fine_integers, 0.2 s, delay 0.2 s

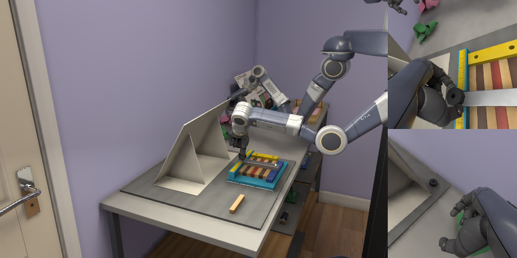R 421 -487 163, 11 24 -97, 91 -42 0, 26, tips 15 18 125, 15 75 125, 6 43 74, -10 40 66, -21 39 60. L 489 -184 83, 0 0 -100, 24 97 0, 15, tips 15 -26 124, 16 -67 125, 6 -45 63, -10 -43 56, -22 -42 51. Base. Camera 903 924 596, -18 -93 -32, -98 20 -4
42104,-48675,16342,-25146,-16002,-3347,2627,1500,1785,12451,1514,7489,12509,645,4335,7406,-990,3993,6610,-2136,3866,5976,48945,-18405,8254,3846,31139,-21,1524,1452,-2574,12379,1594,-6718,12541,637,-4476,6296,-995,-4289,5587,-2201,-4177,5062,0,0,0

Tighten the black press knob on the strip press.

42133,-48678,16333,-25151,-16002,-3344,2661,1506,1793,12452,1511,7486,12506,646,4339,7419,-993,3987,6603,-2119,3862,5980,48996,-18338,8213,-8996,30086,105,2286,1595,-2077,12387,1500,-7059,12498,637,-4479,6289,-1000,-4162,5583,-2167,-4178,5051,-5,1,3
